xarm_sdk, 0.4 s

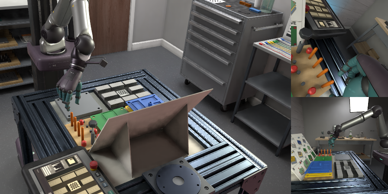R 643 -110 959, 0 0 -100, 57 -82 0, 27, tips 15 17 124, 15 75 125, 6 44 74, -9 40 66, -22 39 59. Base. Camera 1597 -443 1643, -69 49 -53, 53 84 9
arm.set_servo_cartesian([643.0, -110.4, 959.3, 179.7, -0.1, 34.9])
arm.set_gripper_position(242)
arm.move_thumb(14.9, 17.1, 124.4)
arm.move_index(15.1, 75.2, 125.3)
arm.move_middle(6.0, 43.6, 74.3)
arm.move_ring(-9.5, 40.0, 66.0)
arm.move_little(-21.6, 39.3, 59.3)
base.move(0.0, 0.0, 0.0)

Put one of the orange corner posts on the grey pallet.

arm.set_servo_cartesian([649.8, -116.9, 955.2, 179.7, -0.1, 35.4])
arm.set_gripper_position(147)
arm.move_thumb(15.7, 26.8, 123.5)
arm.move_index(15.6, 61.9, 123.9)
arm.move_middle(6.0, 43.4, 74.1)
arm.move_ring(-9.5, 40.0, 65.0)
arm.move_little(-21.5, 39.3, 58.7)
